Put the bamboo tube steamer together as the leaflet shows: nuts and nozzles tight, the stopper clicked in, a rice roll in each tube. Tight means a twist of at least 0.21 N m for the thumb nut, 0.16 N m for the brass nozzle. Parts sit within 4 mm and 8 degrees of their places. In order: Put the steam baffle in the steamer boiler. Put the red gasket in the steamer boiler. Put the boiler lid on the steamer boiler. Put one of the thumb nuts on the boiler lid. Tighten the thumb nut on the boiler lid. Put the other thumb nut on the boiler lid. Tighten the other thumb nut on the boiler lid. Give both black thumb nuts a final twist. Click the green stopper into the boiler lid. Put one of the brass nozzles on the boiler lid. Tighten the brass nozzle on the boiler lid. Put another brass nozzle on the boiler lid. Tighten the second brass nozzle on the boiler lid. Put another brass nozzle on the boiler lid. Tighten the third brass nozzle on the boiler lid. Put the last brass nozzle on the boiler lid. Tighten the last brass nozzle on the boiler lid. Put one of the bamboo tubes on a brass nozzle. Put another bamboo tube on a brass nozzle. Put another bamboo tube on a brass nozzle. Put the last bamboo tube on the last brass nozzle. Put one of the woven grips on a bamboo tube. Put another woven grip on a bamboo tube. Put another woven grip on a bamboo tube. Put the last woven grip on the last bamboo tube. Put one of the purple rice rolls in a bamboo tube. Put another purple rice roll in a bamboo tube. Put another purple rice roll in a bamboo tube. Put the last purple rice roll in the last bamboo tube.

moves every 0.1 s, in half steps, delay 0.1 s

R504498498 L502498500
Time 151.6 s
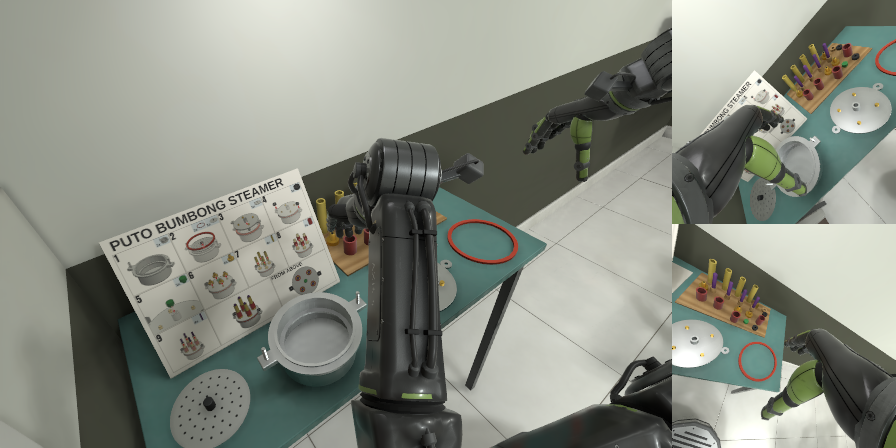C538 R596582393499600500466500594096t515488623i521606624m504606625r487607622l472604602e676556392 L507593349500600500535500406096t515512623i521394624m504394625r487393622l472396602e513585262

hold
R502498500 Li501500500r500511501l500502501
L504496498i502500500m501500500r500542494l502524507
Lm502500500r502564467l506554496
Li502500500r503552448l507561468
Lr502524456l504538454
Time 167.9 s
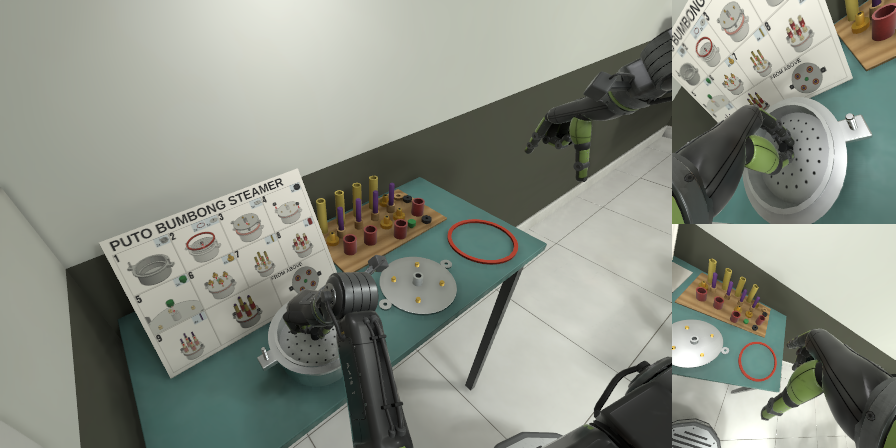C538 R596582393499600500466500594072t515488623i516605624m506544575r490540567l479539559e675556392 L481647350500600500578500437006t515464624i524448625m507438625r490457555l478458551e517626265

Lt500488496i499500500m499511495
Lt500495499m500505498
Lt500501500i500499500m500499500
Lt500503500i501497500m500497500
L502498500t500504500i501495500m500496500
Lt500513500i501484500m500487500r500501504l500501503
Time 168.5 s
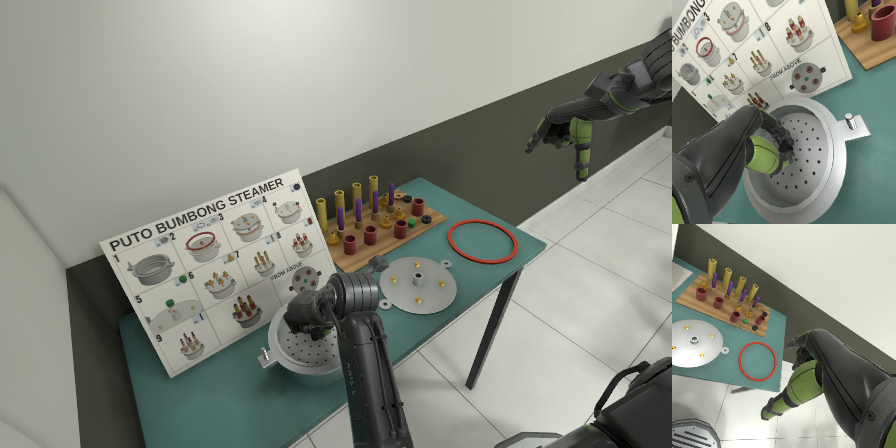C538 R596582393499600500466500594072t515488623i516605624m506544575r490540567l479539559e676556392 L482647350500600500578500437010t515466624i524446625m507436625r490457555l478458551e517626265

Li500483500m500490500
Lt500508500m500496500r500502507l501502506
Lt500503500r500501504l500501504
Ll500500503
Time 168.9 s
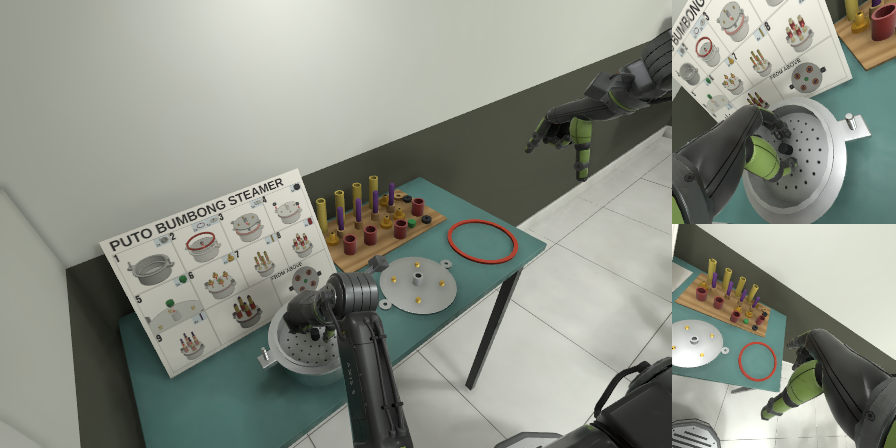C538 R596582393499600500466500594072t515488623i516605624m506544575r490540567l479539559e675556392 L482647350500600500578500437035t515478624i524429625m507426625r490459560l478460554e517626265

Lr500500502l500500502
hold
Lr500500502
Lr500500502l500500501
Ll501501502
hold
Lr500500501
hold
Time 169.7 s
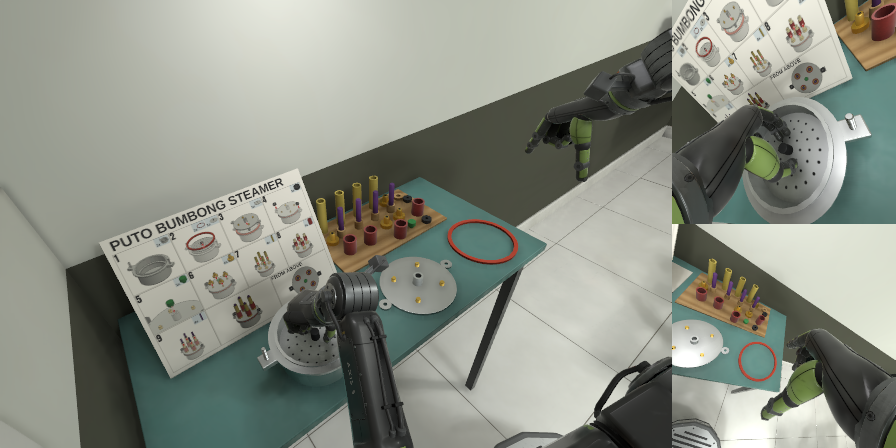C538 R596582393499600500466500594072t515488623i516605624m506544575r490540567l479539559e675556392 L482647350500600500578500437036t515479624i524428625m507428625r490460566l479461560e517626265

hold
L502498498
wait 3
R504496498 L502494500
R504488498e498488498 L502486500e500488500
R502474500e498474500 L502472498e500476500
R502458500e496462500 L502458498e500462500
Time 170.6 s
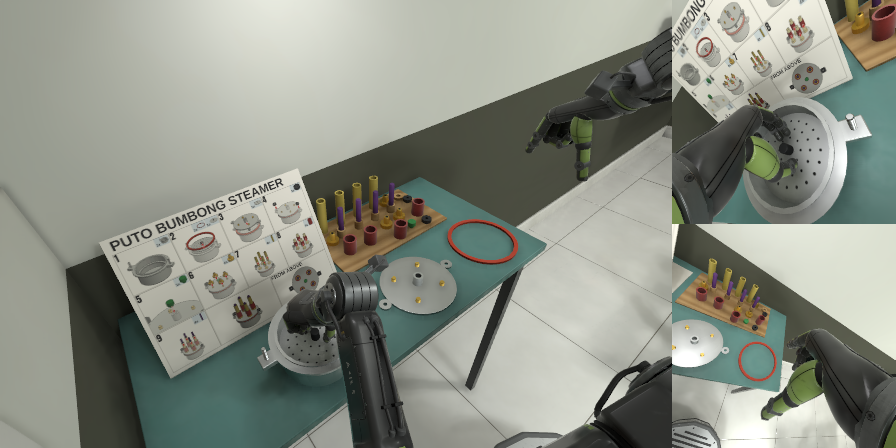C538 R596581393499600500466500594072t515488623i516605624m506544575r490540567l479539559e676556392 L481646350500600500578500437036t515479624i524428625m507428625r490460566l479461560e517626265

R504450498e496454498 L504448500e498456500
R504444498e496450496 L504442500e496452502
R504450500e496454496 L502448498e498454502
R502456498e496458498 L502456498e500458500
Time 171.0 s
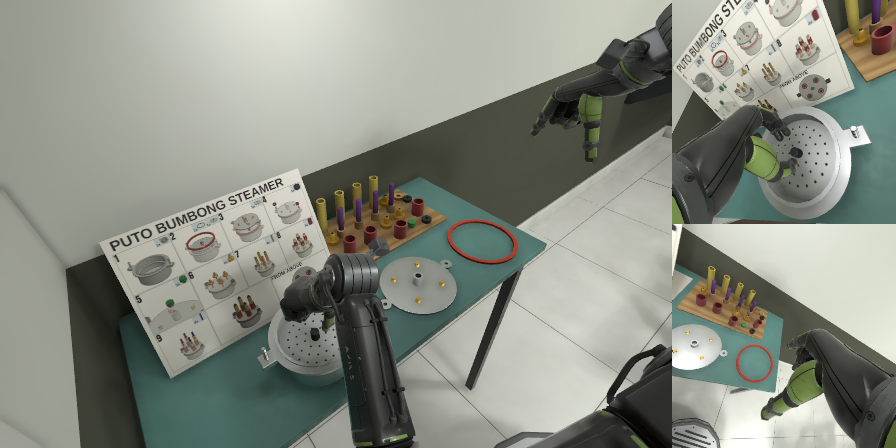C538 R596571393499600500466500594072t515488623i516605624m506544575r490540567l479539559e675546391 L482636350500600500578500437036t515479624i524428625m507428625r490460566l479461560e516616266

R502458498e496460500 L502458500e500460500
R504458498e498458500 L502456500e500460500
R504460500e498460500 L502458498e500460500
R504458500e498460500 L502458498e500460500
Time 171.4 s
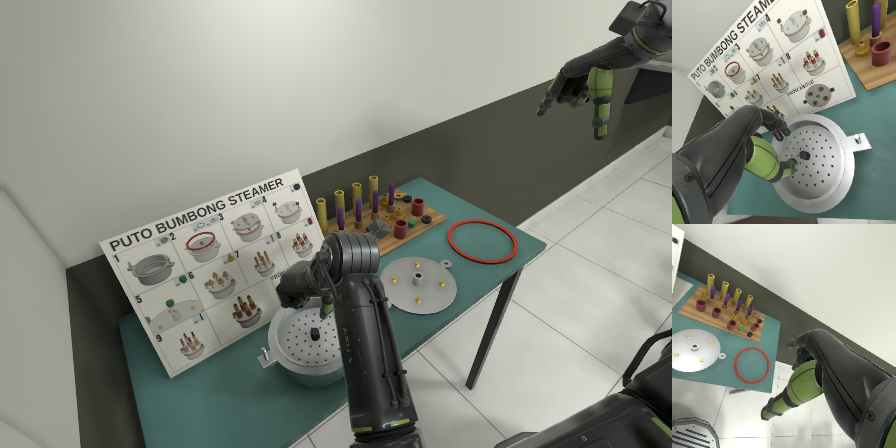C538 R596561393499600500466500594072t515488623i516605624m506544575r490540567l479539559e675537391 L481627350500600500578500437036t515479624i524428625m507428625r490460566l479461560e516607266

R504458498e496460500 L504458498e500460500
R504458498e496458500 L504456500e500460500
R502462498e498460500 L502460500e502462500
R502470498e498464502 L502470498e504466500
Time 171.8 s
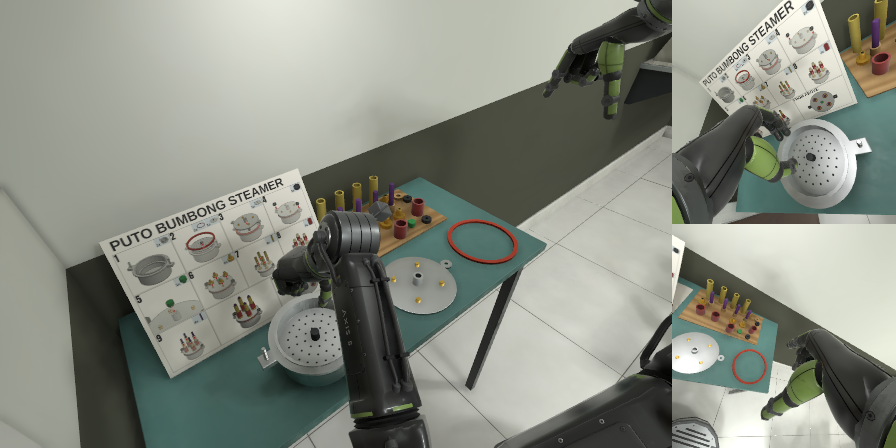C538 R596553393499600500466500594072t515488623i516605624m506544575r490540567l479539559e675528391 L481618350500600500578500437036t515479624i524428625m507428625r490460566l479461560e516598266

R504484498 L504484498
hold
hold
hold
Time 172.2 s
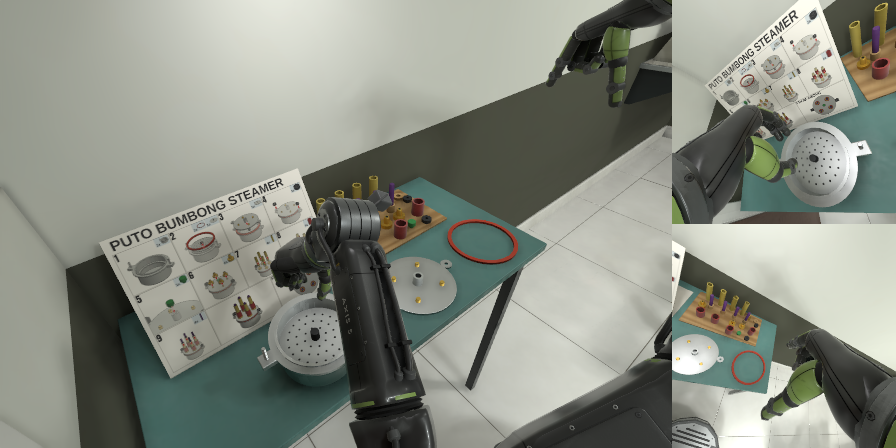C538 R596549393499600500466500594072t515488623i516605624m506544575r490540567l479539559e676524392 L481615350500600500578500437036t515479624i524428625m507428625r490460566l479461560e517594265

hold
hold
R502498498
R498502496496500504500
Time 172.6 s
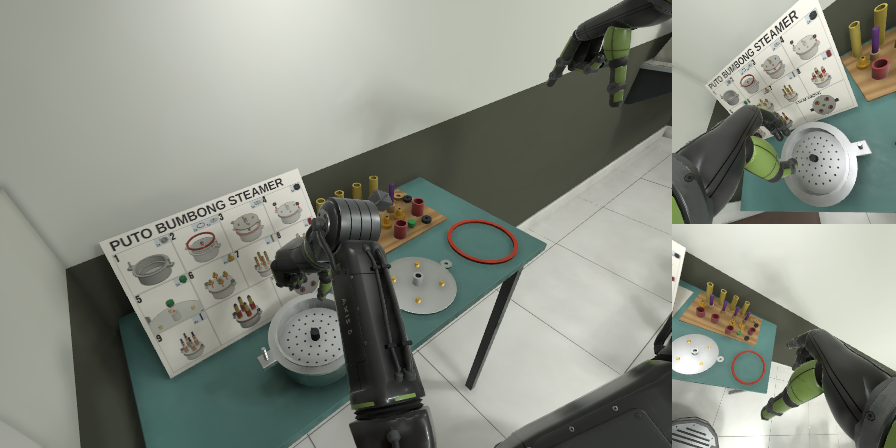C538 R596549393499600500466500594072t515488623i516605624m506544575r490540567l479539559e676524392 L481614350500600500578500437036t515479624i524428625m507428625r490460566l479461560e517594265

R494510490490500506500e498504504
R487516483482502511500e500504504
R481522475477504515500e500508506
R476528467469504519500e500514508
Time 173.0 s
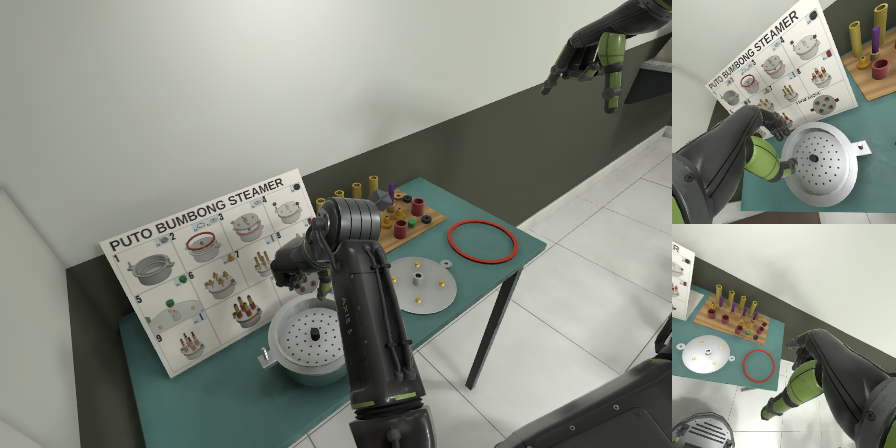C538 R593552390493599491466507594072t515488623i516605624m506544575r490540567l479539559e676525392 L481614350500600500578500437036t515479624i524428625m507428625r490460566l479461560e517594265

R470528459461506522500e502518510
R468528451453510524500e502520510
R465526446443516527500e505522512
R463520440435520527500e507524514
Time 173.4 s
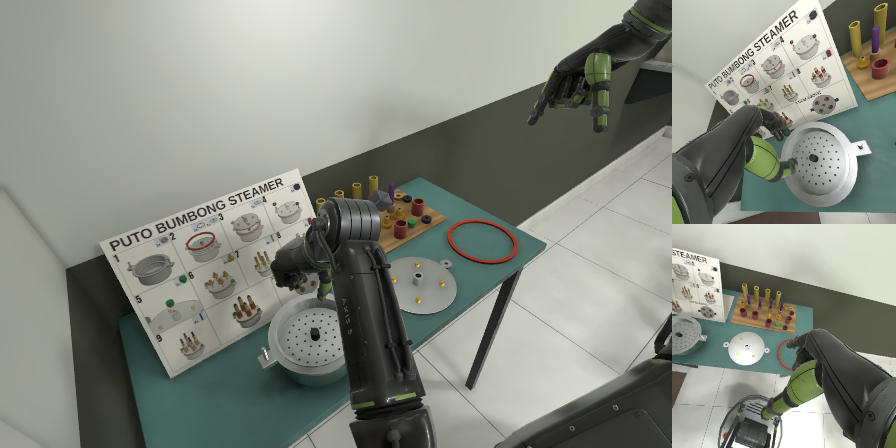C538 R585558380476589462469530590072t515488623i516605624m506544575r490540567l479539559e677528394 L481614350500600500578500437036t515479624i524428625m507428625r490460566l479461560e517594265

R463512436425526526500e507528514
R463502436417532522500e507530514
R463490442409538520500e509534516
R462478452401542517500e511536516
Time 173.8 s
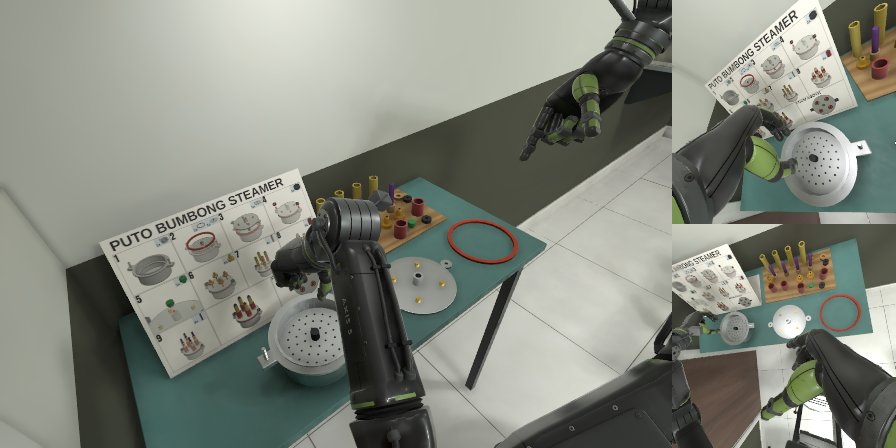C538 R575559365451550429477571566072t515488623i516606624m506544575r490540567l479539559e678534397 L482614350500600500578500437036t515479624i524428625m507428625r490460566l479461560e517594265

R462470468392548511500e511538516
R465464490386552503500e511540514
R467464512380554498500e513540513
R468472538373556492500
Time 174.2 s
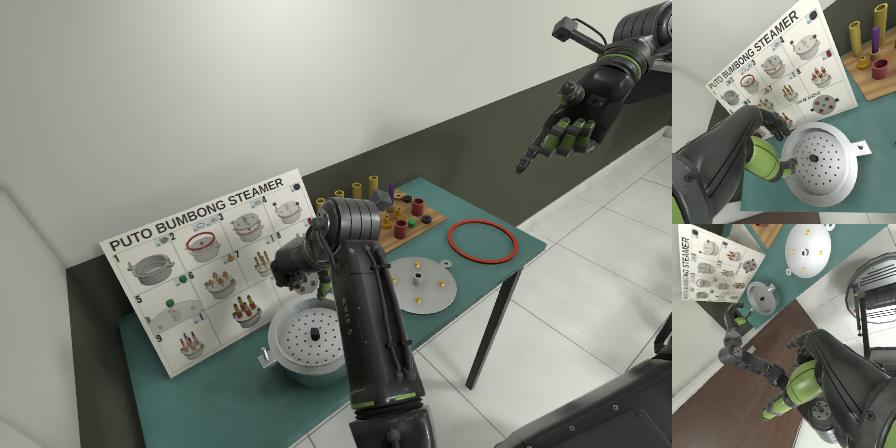C538 R565550361423489438485599501072t515488623i516606624m506544575r490540567l479539559e681541400 L481614350500600500578500437036t515479624i524428625m507428625r490460566l479461560e517594265

R471482561371558488500e513544511
R476502581369560484500
R485522597367560482500
R495546606367560482500 L502496498
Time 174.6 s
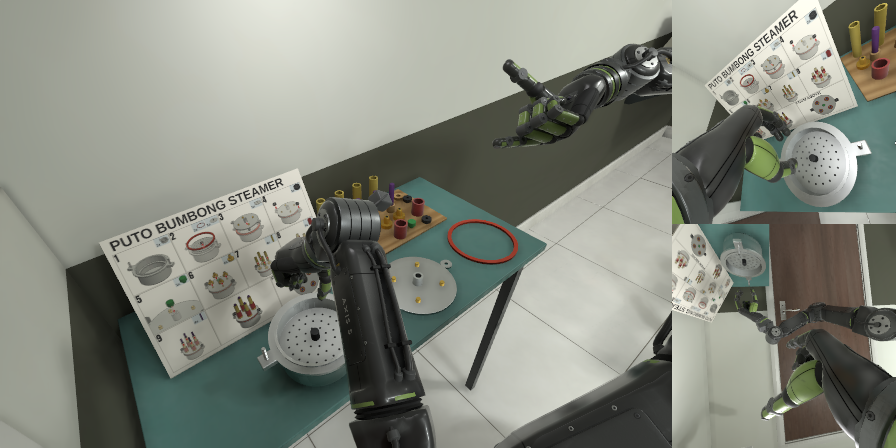C538 R558548378406467503476561425072t515488623i516606624m506544575r490540567l479539559e684550403 L481614350500600500578500437036t515479624i524428625m507428625r490460566l479461560e517594265

R505572610371560482500
R517594605375560480500
R529612597381562480500
R542624582387564481500
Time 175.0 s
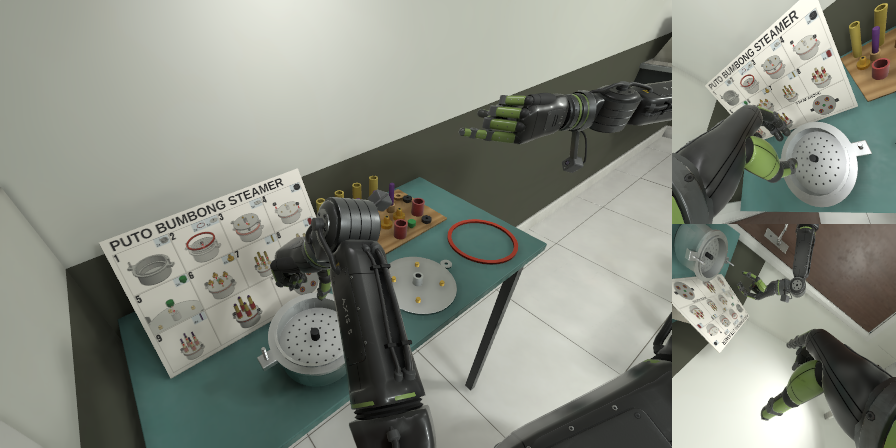C538 R560567403419514557441485421072t515488623i516606624m506544575r490540567l479539559e688558404 L481614350500600500578500437036t515479624i524428625m507428625r490460566l479461560e517594265

R553634566395564483500e512536501
R562636549403564483500
R570630535413564482500e512526499
R577626520421562482500
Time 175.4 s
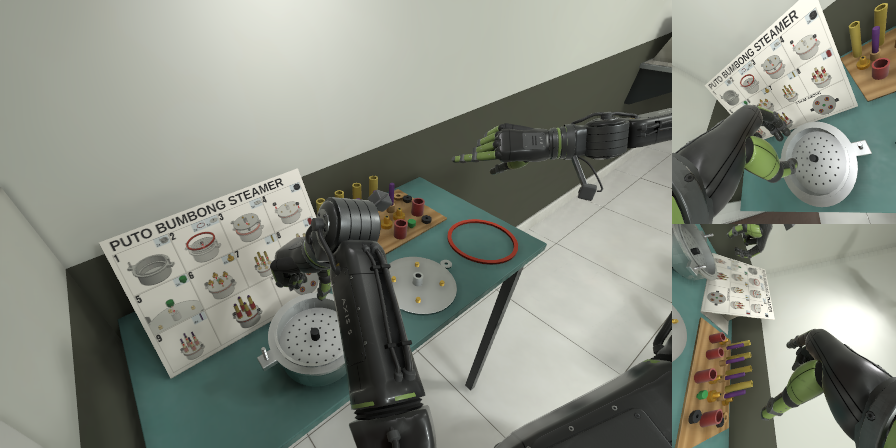C538 R573599417454569556412455483072t515488623i516606624m506544575r490540567l479539559e691567404 L481614350500600500578500437036t515479624i524428625m507428625r490460566l479461560e517594265

R581614510431560481500e512522497
R582606502437558481500e512516497
R580590498445554483500
R576580492453548484500e514518497
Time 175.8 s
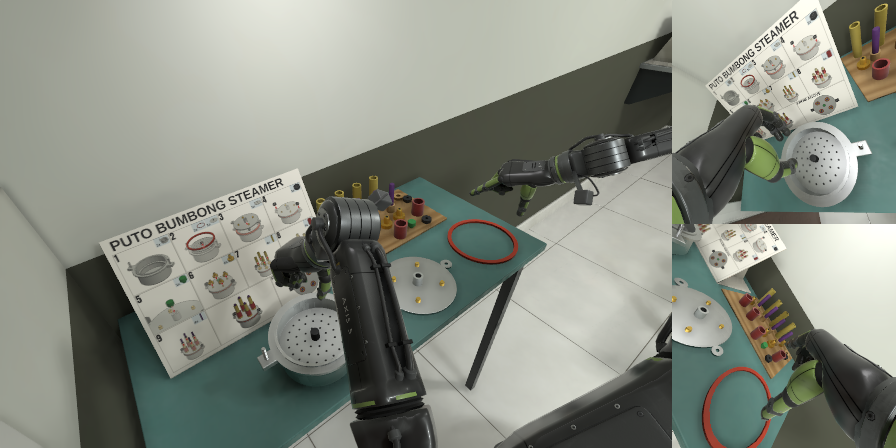C538 R591625417484595526413474542072t515488623i516606624m506544575r490540567l479539559e695572404 L481614350500600500578500437036t515479624i524428625m507428625r490460566l479461560e517594265

R568562491463542486500
R554546491471534487500
R540530492480524491500
R526518495488514495500e502500500
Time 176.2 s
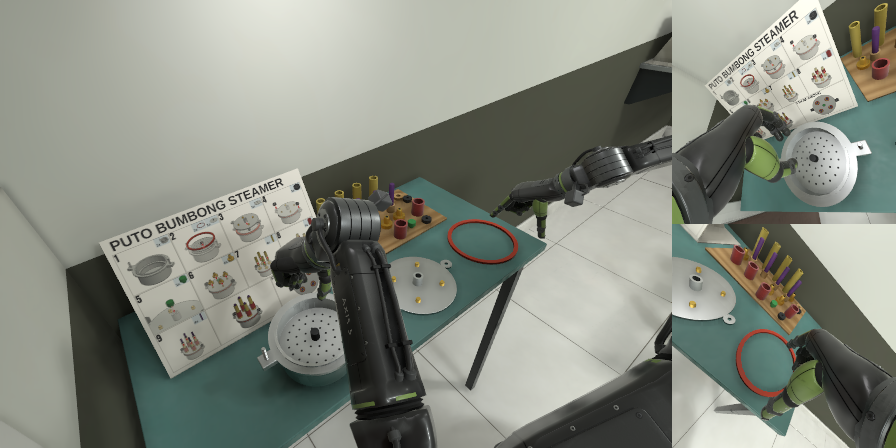C538 R604638415497600503428496570072t515488623i516606624m506544575r490540567l479539559e699576403 L481614350500600500578500437036t515479624i524428625m507428625r490460566l479461560e517594265

R512506495
R504500498500502498500
hold
R502498500
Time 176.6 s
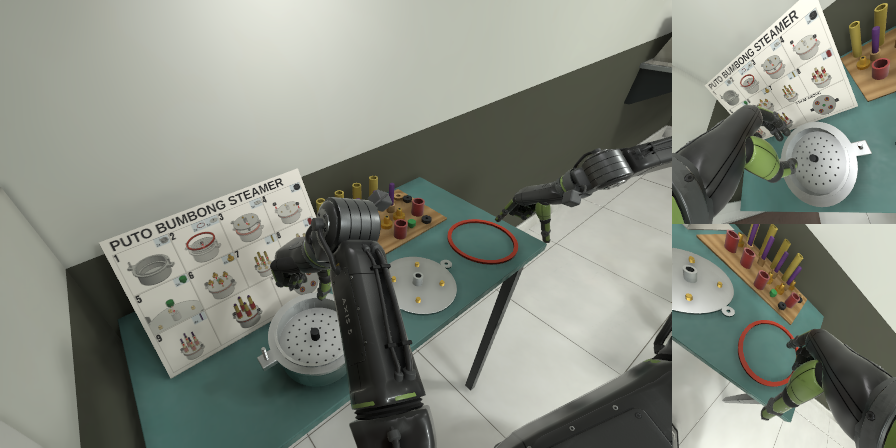C538 R606640414499600499432500573072t515488623i516606624m506544575r490540567l479539559e700576403 L481614350500600500578500437036t515479624i524428625m507428625r490460566l479461560e517594265

hold
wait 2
R504496498
hold
R504496498
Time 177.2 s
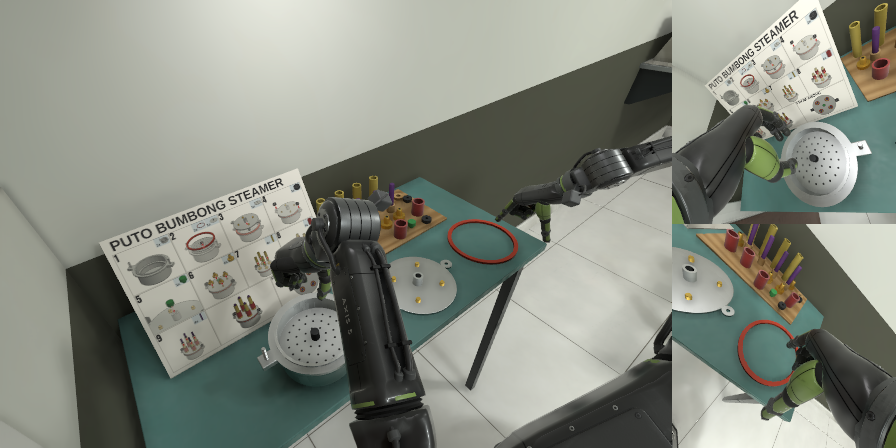C538 R607639414500600500431500573072t515488623i516606624m506544575r490540567l479539559e699576403 L481614350500600500578500437036t515479624i524428625m507428625r490460566l479461560e517594265

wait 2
R502506500t500505501i500496501
R502514500t500510501i500490501
R504522498500500502500t500513501i500488501
R504528498t500512498i499486495
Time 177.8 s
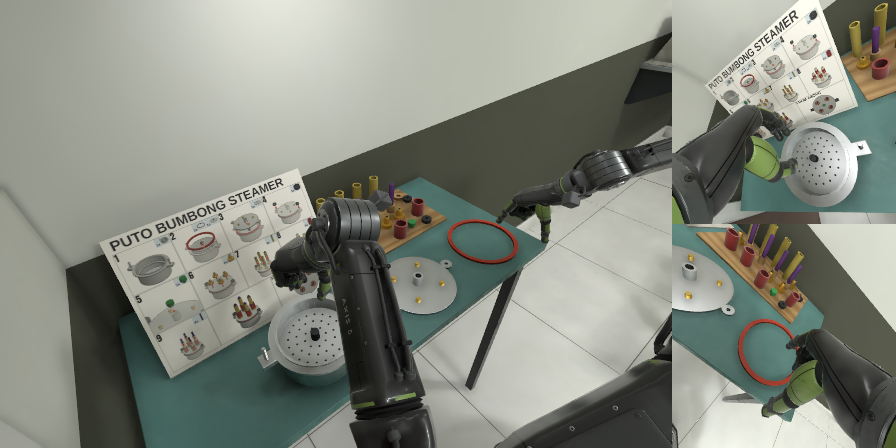C538 R607641414500600500431500573065t515493624i516600625m506544575r490540567l479539559e699577403 L481614350500600500578500437036t515479624i524428625m507428625r490460566l479461560e517594265

R506534500t500511493i500487488
R504536500t500513485i500487483
R502538500t500511485i501490488
R502538498t501511489i501490494
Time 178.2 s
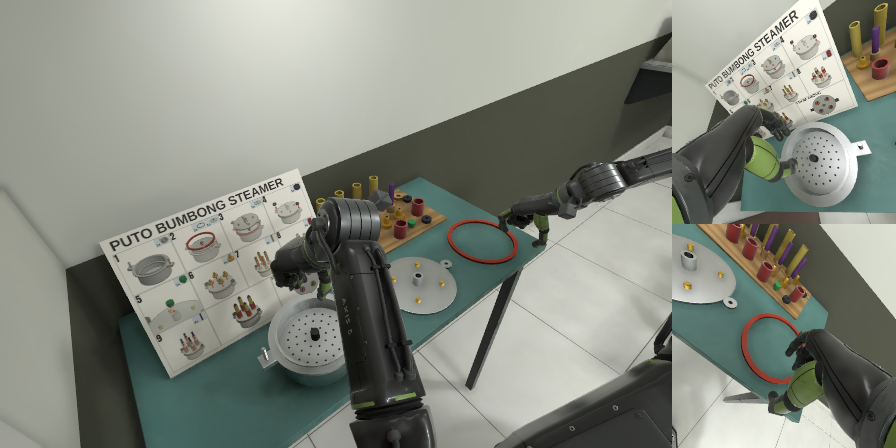C538 R607648414499600500431500573038t515510618i515581614m506544575r490540567l479539559e700581402 L481614350500600500578500437036t515479624i524428625m507428625r490460566l479461560e517594265

R502534500t501512495i501490499e494514496
R502528500t501509498i501494499
R502522500t501503499i501495499
R502518498i500497500
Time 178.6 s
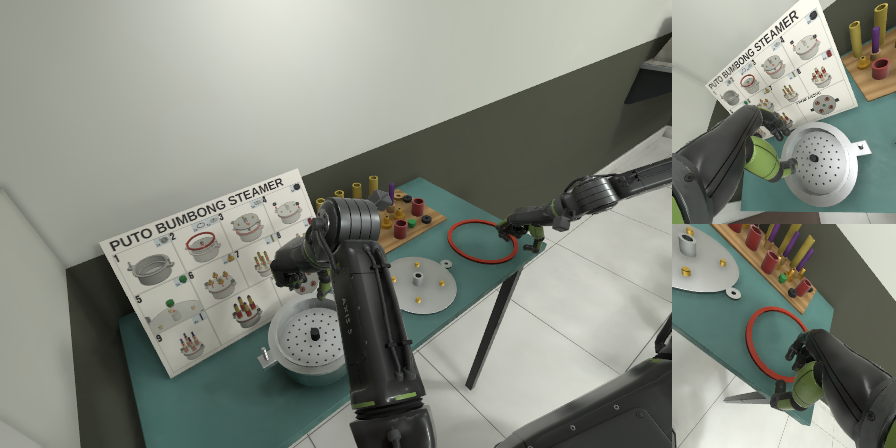C538 R607656415499600500431499573018t517523607i517570608m506544575r490540567l479539559e698585401 L481614350500600500578500437036t515479624i524428625m507428625r490460566l479461560e517594265

R502508500t500499500
Rt500502500
Rt500504500
Rt500502500i501497499m500500499r500500499
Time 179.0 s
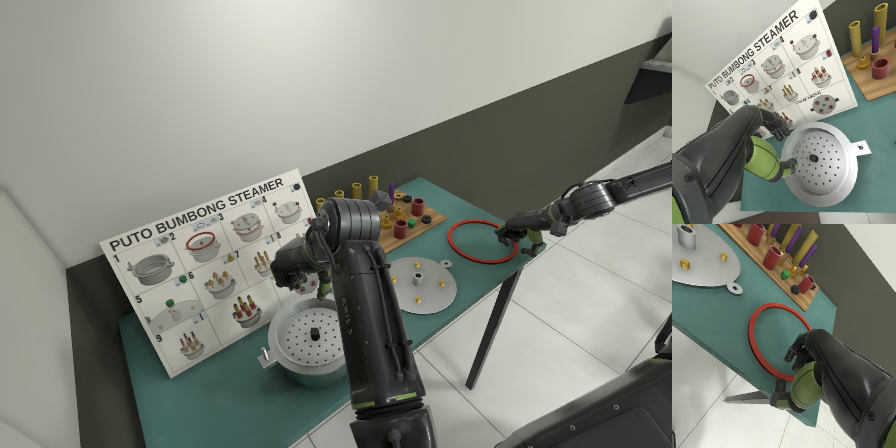C538 R607659415499600500431499573017t517524606i517567608m506544574r490540567l479539559e698587401 L481614350500600500578500437036t515479624i524428625m507428625r490460566l479461560e517594265

Ri500499500m501500500
R502502500t500502499i500497499m500500499
R504506500t500501500i499501500m500500501
R504510498i500501500
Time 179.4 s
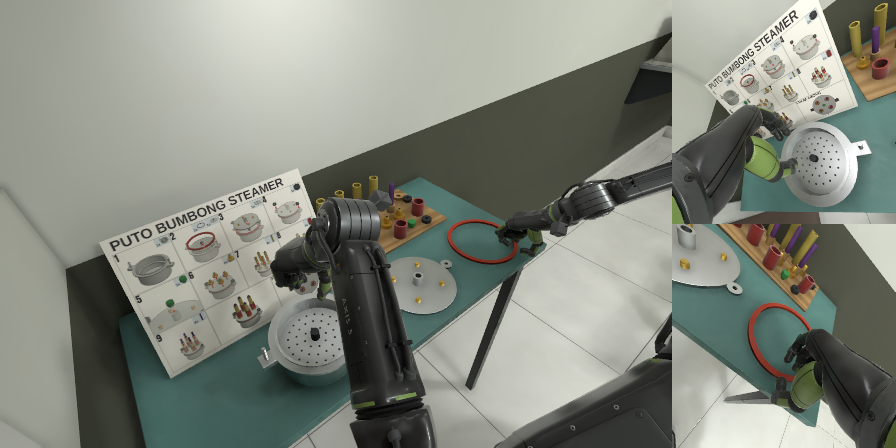C538 R607659415499600500432499573013t517526606i517565608m507544574r490540566l479539559e698587401 L481614350500600500578500437036t515479624i524428625m507428625r490460566l479461560e517594265

R502512498
R502510500500498500500
R502510500
R502508500
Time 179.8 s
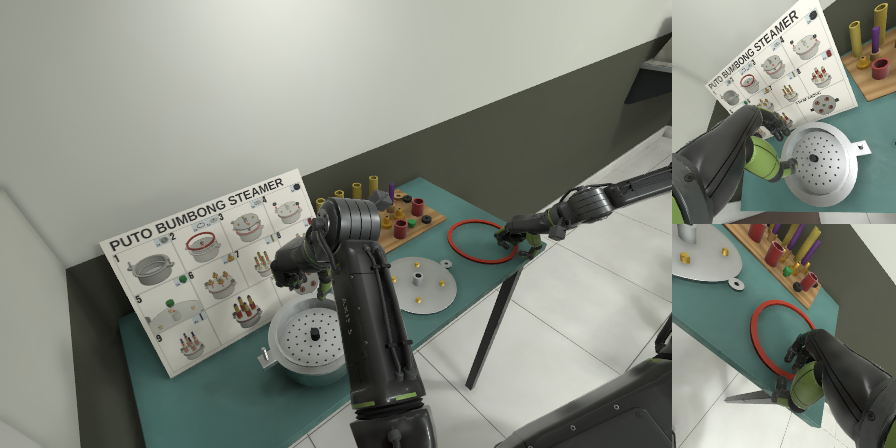C538 R607661415499600499431500572013t517527606i517566608m506544575r490540566l479539559e698588400 L481614350500600500578500437036t515479624i524428625m507428625r490460566l479461560e517594265

R502506500
R502506500
R502506500
R502506498
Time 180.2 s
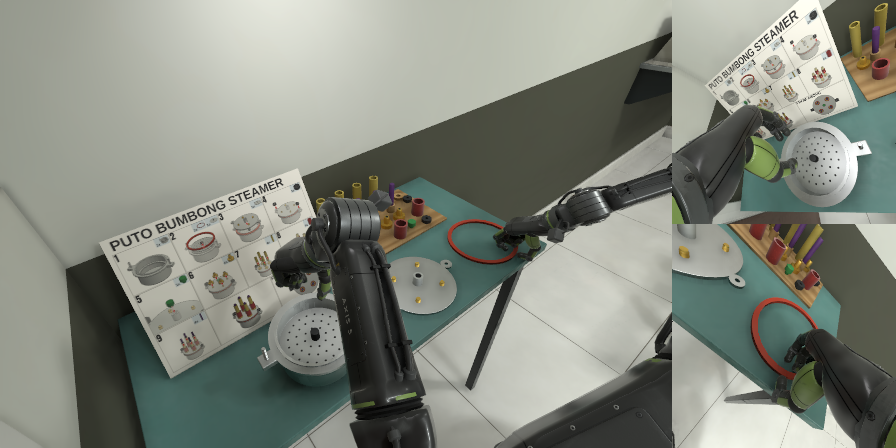C538 R607663415499600500431500572013t517527606i517566608m506544575r490540566l479539559e698589400 L481614350500600500578500437036t515479624i524428625m507428625r490460566l479461560e517594265

R502506498
R502506498
R502506498
R502498500
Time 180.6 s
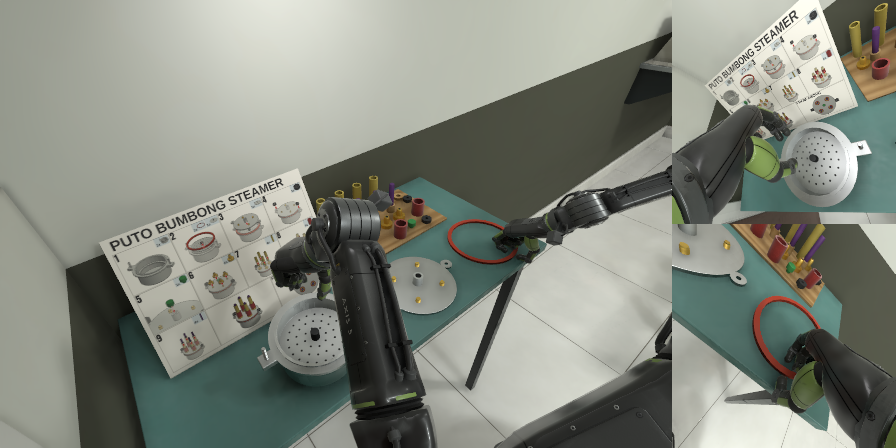C538 R607665415499600500431499572013t517527606i518566607m506544575r490540566l479539559e697590399 L481614350500600500578500437036t515479624i524428625m507428625r490460566l479461560e517594265

hold
R502498500
hold
Ri499501501
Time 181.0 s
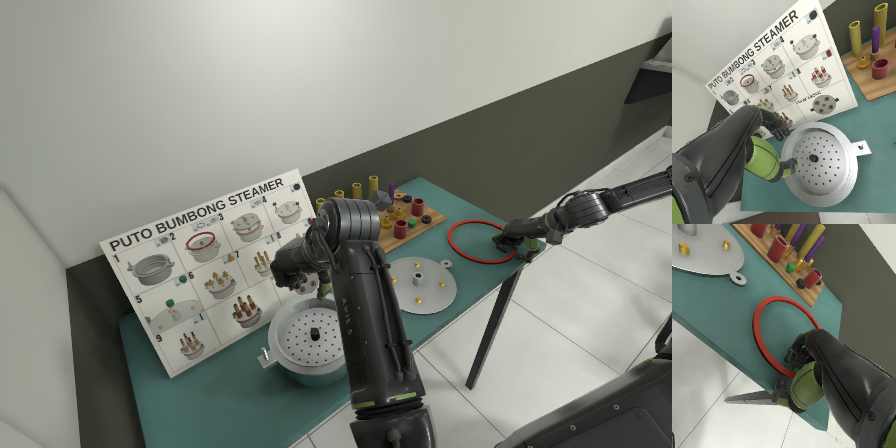C538 R607665415499600500431500572013t517527606i518566607m506544575r490540566l479539559e697590399 L481614350500600500578500437036t515479624i524428625m507428625r490460566l479461560e517594265

hold
Rt500505500i500496501
Rt501505500
Ri501495500
Ri501495500
Rt500501500i501495500
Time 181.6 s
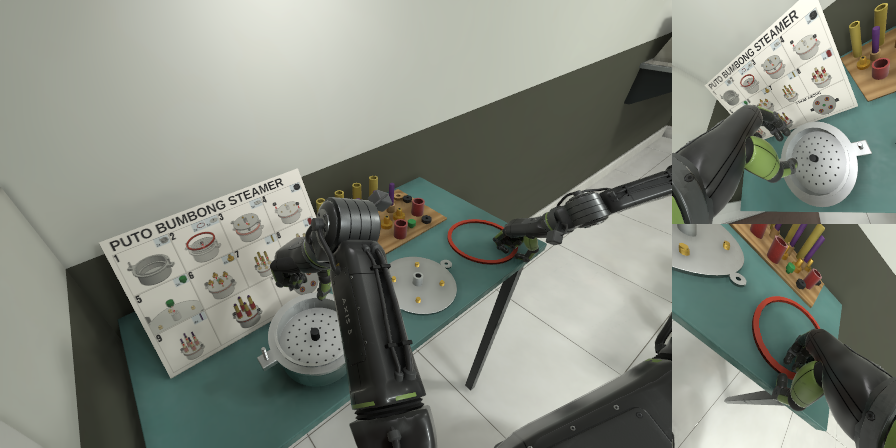C538 R607665415499600500431500572007t518532606i518562608m506544575r490540566l479539559e697590399 L481614350500600500578500437036t515479624i524428625m507428625r490460566l479461560e517594265

Rt499499500i500495500
Rt500496500i500495500
Ri500495500
Ri500495500
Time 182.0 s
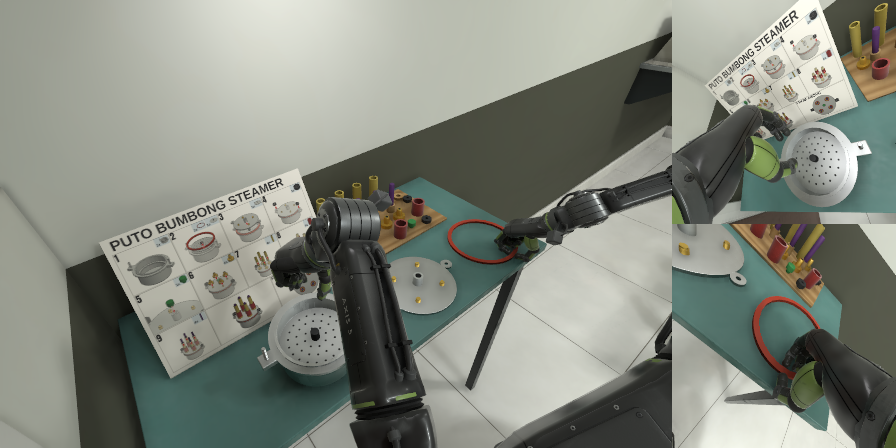C538 R607665415499600500431500572004t517531606i518557608m506544575r490540566l479539559e697590399 L481614350500600500578500437036t515479624i524428625m507428625r490460566l479461560e517594265

Rt500501500i500499500
Rt500504499i500499499m500500499r500501499
Rt500507498i501496497m500500497r500500497l500501498
Rt500508497i501493496l501500497
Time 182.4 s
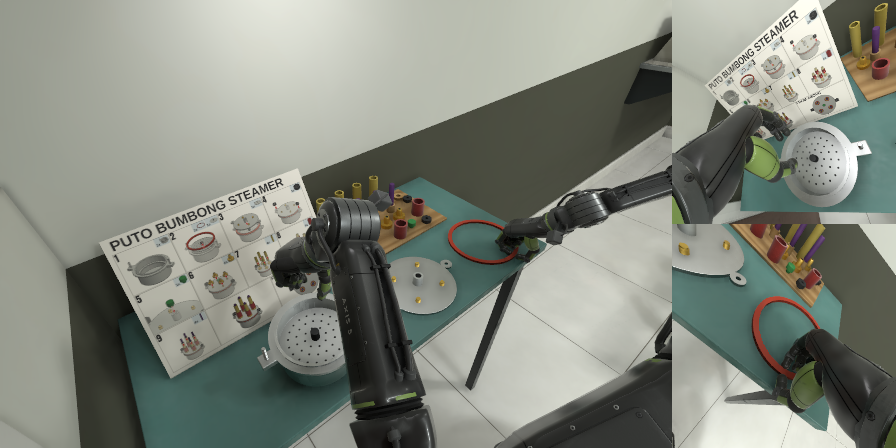C538 R607665415499600500431500572003t518531606i519554608m506544575r490540566l479539559e697590399 L481614350500600500578500437036t515479624i524428625m507428625r490460566l479461560e517594265

Rm500500497r500500497l501500497
Rt500507498i501493497m500500497r500500497l501500498
R502500500t501506497m500500497r500500497l500500498
Rm500500497r500500497l500500498
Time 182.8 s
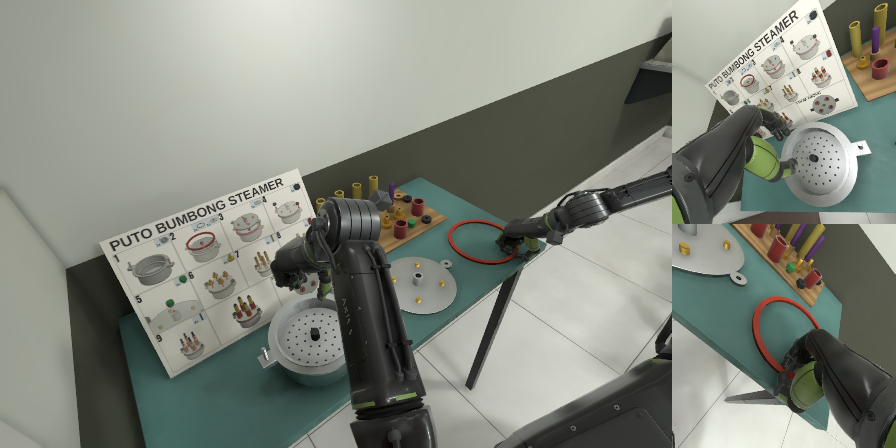C538 R607665415499600500431500572000t518534606i519553607m506544571r490540562l479539556e697590399 L481614350500600500578500437036t515479624i524428625m507428625r490460566l479461560e517594265

Rm500500497r500500497l500500498
hold
Rm500500497r500501497l500501498
hold
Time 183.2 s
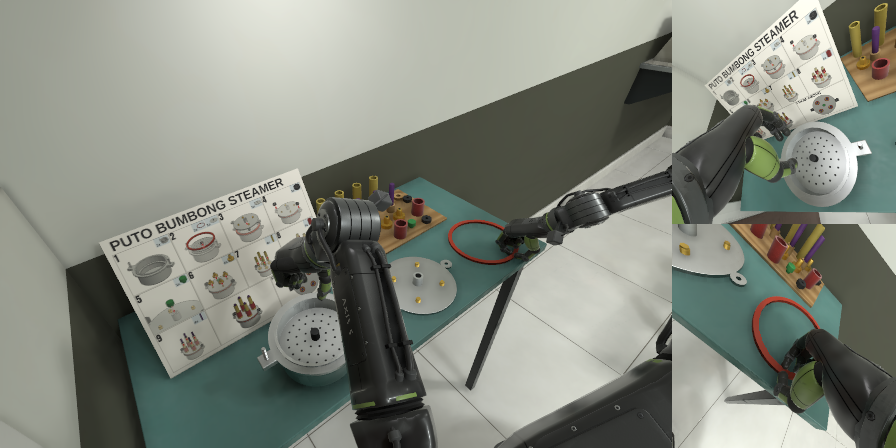C538 R607665415499600500431500572000t518534606i519553608m507544567r490540559l479539553e697590399 L481614350500600500578500437036t515479624i524428625m507428625r490460566l479461560e517594265

R502500500i502492496m500500497
Rm500501498r500501499l500501499
hold
hold
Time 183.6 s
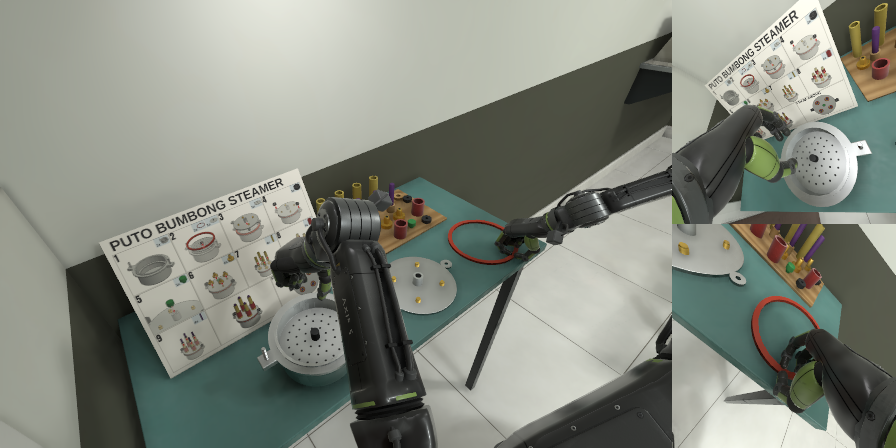C538 R607665415499600500431500572000t519534606i522553608m507544564r490541557l478541552e697590399 L481614350500600500578500437036t515479624i524428625m507428625r490460566l479461560e517594265

Ri498493495m500501499r499501499l500501499
hold
R502494500
R504488502
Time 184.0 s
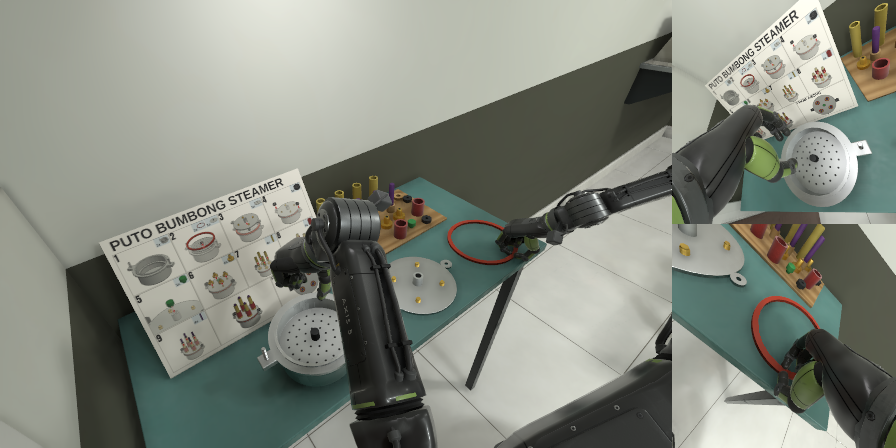C538 R607665415499600500431500572000t517535606i519553608m507546563r490542556l478542551e697590399 L481614350500600500578500437036t515479624i524428625m507428625r490460566l479461560e517594265

R504482500
R504480498
R502478498
R502478498
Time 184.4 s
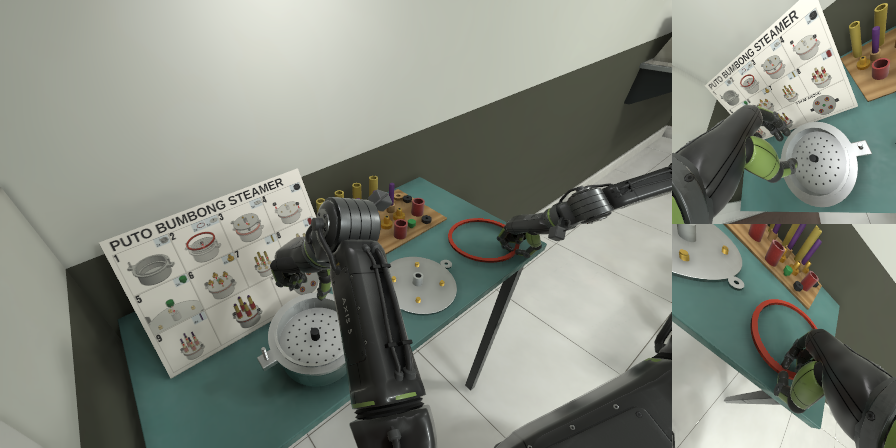C538 R607661415499600499431500572000t517535606i519553608m507546563r490542556l478542551e698589400 L481614350500600500578500437036t515479624i524428625m507428625r490460566l479461560e517594265

R502480500
R502480498
R502482498
hold
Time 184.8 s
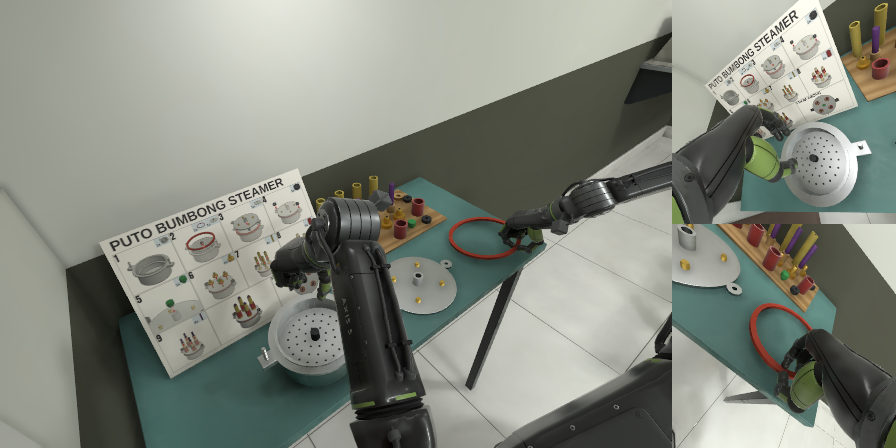C538 R607657415499600499431500572000t518535606i519553608m507546563r490542556l478542551e699587400 L481614350500600500578500437036t515479624i524428625m507428625r490460566l479461560e517594265

hold
hold
R502488498
R502478498
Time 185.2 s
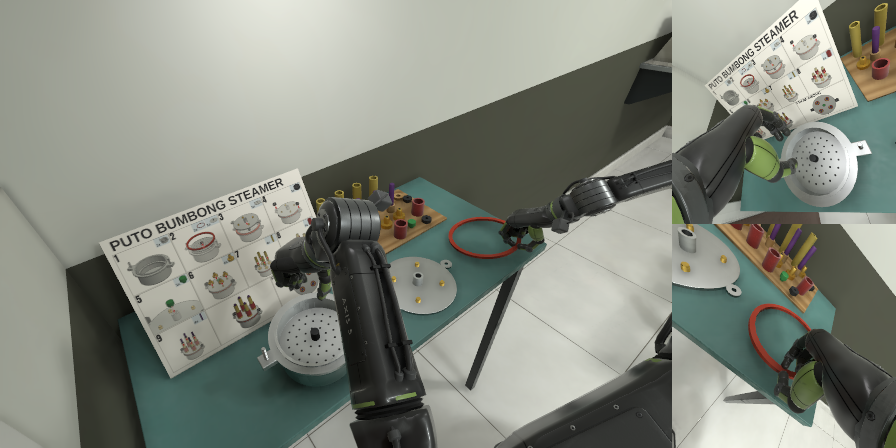C538 R607657415499600499431500572000t517535606i519553608m507546563r490542556l478542551e699586401 L481614350500600500578500437036t515479624i524428625m507428625r490460566l479461560e517594265

R502474500
R502474500
R502474500
R504474500t501504498i502491494r500501500e500482504
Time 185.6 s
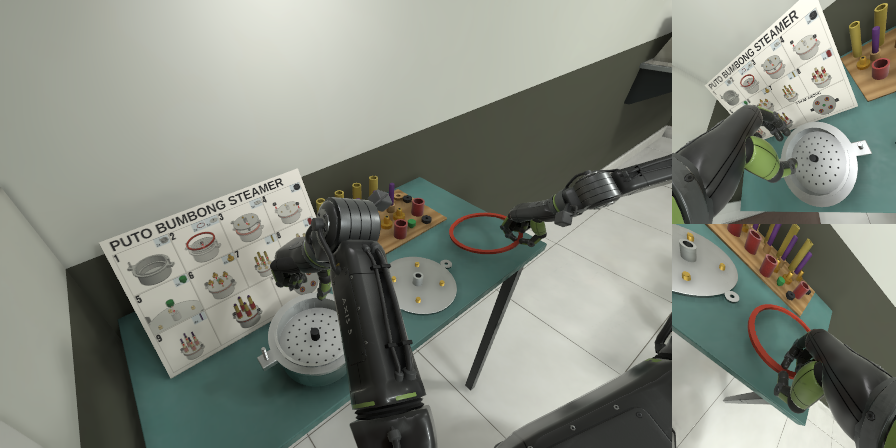C538 R607652415499600500431500572000t517535606i519553608m507546563r490542556l478542551e699584401 L481614350500600500578500437036t515479624i524428625m507428625r490460566l479461560e517594265

R504474498
R502474498
R500476498
R500476498
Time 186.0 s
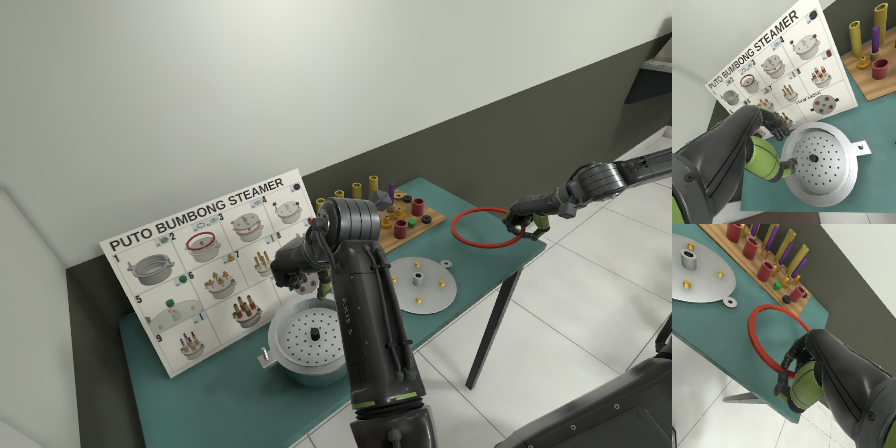C538 R607647415499600499431500572000t518535606i519553608m507546563r490543556l478542551e700581402 L481614350500600500578500437036t515479624i524428625m507428625r490460566l479461560e517594265

R502484498
hold
hold
hold
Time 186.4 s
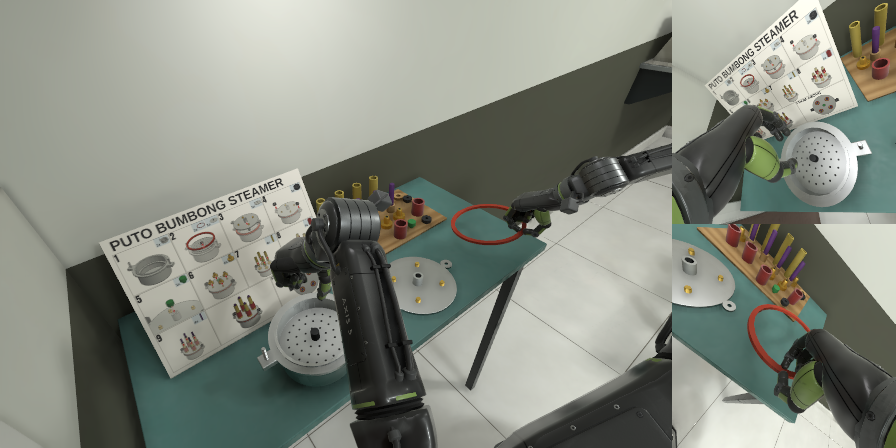C538 R607644415499600500431500572000t518535606i519553608m507546563r490543556l478542551e700579402 L481614350500600500578500437036t515479624i524428625m507428625r490460566l479461560e517594265

L512502499500506500500
L536512504498520498500e508518502
L568526507494538494500e516536503
L595534510494554494500e524550503
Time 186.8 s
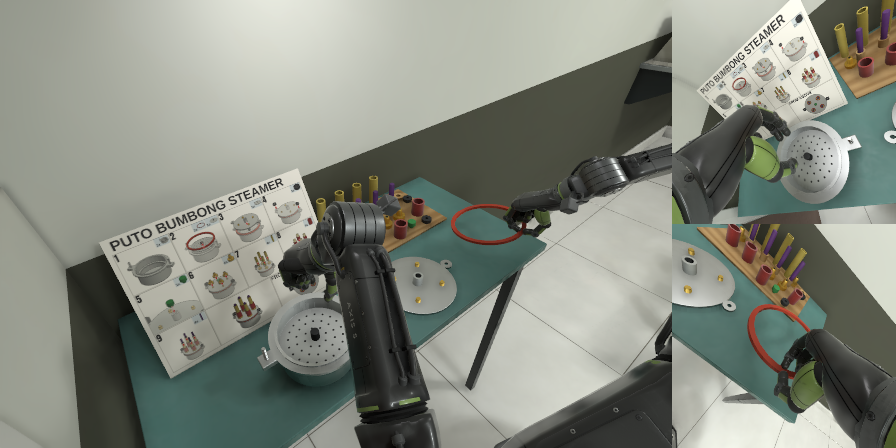C538 R607644415499600499431500572000t518535606i519553608m507546563r490543556l478542551e700579402 L486616351501600498571498429036t515479624i524428625m507428625r490460566l479461560e518596265

L615536509496566494500e532560500
L622532504500572496500e540564502
L616522501504572500500e544562502
L600512497508562502500e540552500
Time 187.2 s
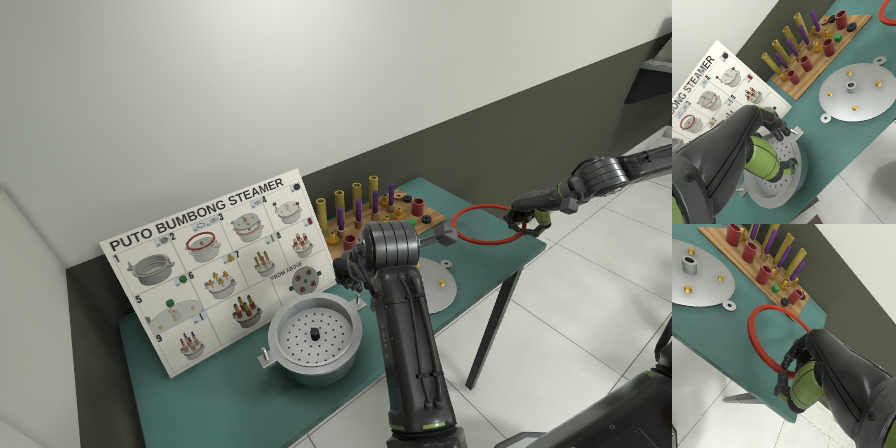C538 R607644415499600499431500572000t518535606i519553608m507546563r490543556l478542551e700580402 L510624352502600495529495404036t515479624i524428625m507428625r490460566l479461560e525608265

L578506496508548502500e532538500
L548502496506530500500
L520500497
hold
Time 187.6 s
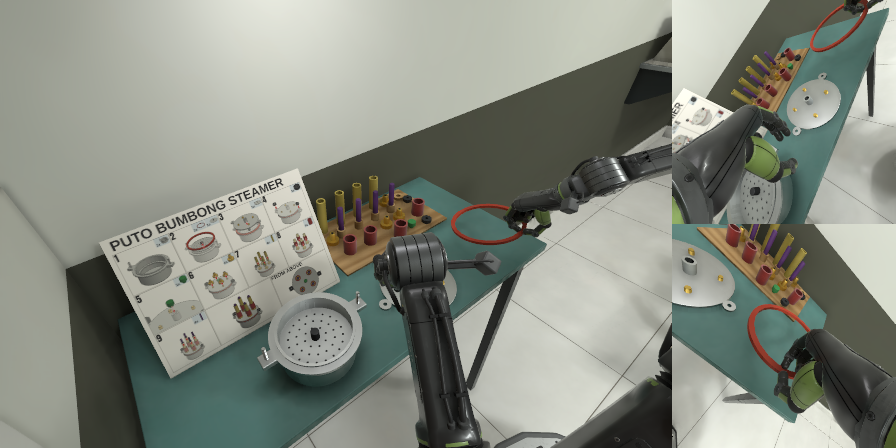C538 R607644415499600499431500572000t518535606i519553608m507546563r490543556l478542551e700579402 L524626352500600500499500400036t515479624i524428625m507428625r490460566l479461560e532616265

hold
Rt501504499i502491493
R502496498
R502490494
R499480488
